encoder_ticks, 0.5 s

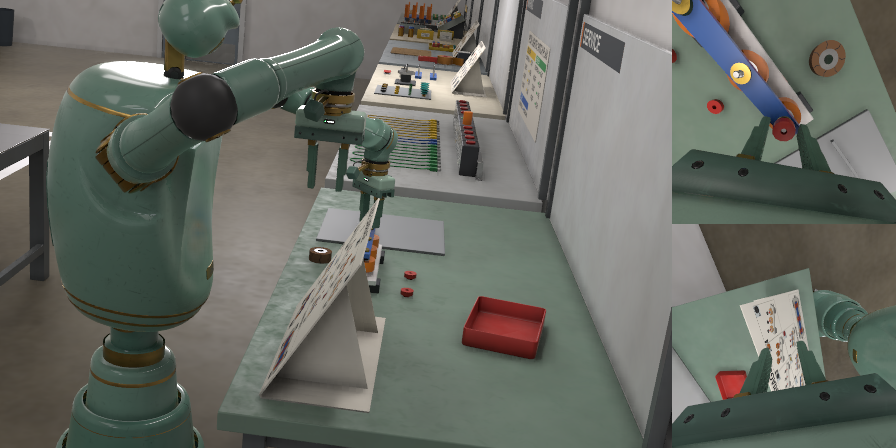R joints 139 52 -103 113 -101 123 -70, 384 -237 378, 0 0 -100, -100 4 0, 36. L joints 107 72 -116 93 118 -88 85, 451 464 109, 0 0 -100, -63 78 0, 39. Torso joints 349. Base. Camera 490 -1731 769, -5 95 -30, 99 8 9
3626,2642,871,3338,898,3443,1255,36,3261,2869,729,3108,3389,1049,3013,39,349,0,0,2048

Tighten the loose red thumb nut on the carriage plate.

3630,2642,872,3336,899,3446,1252,36,3304,2862,679,3105,3403,1061,3745,39,347,0,0,2048
